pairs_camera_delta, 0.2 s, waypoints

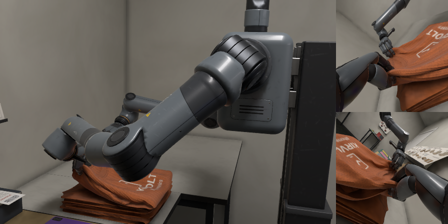R -238 164 1306, -33 93 -15, -26 -24 -94, 1, tips 16 41 122, 24 57 124, 6 59 125, -13 52 121. L -291 196 1120, -14 81 57, -23 54 -81, 2, tips 16 -39 122, 24 -57 125, 6 -59 125, -13 -52 121. Base. Camera 550, 3 -98 -18

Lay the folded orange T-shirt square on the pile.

R: position x=-10 y=+13 z=+7 rotation rx=-1.2 ry=-0.2 rz=+0.9 grip=-1 thumb thumb_x=+4 thumb_y=+21 thumb_z=-9 index index_x=-1 index_y=-14 index_z=-6 middle middle_x=+0 middle_y=-9 middle_z=-4 ring ring_x=+0 ring_y=+0 ring_z=+0 | L: position x=-10 y=+14 z=+5 rotation rx=+1.1 ry=+0.1 rz=-0.2 grip=-2 thumb thumb_x=+4 thumb_y=-22 thumb_z=-10 index index_x=-1 index_y=+14 index_z=-6 middle middle_x=+0 middle_y=+9 middle_z=-4 ring ring_x=+0 ring_y=+1 ring_z=+0 | base forward=+0 left=+0 turn_left=+0.0
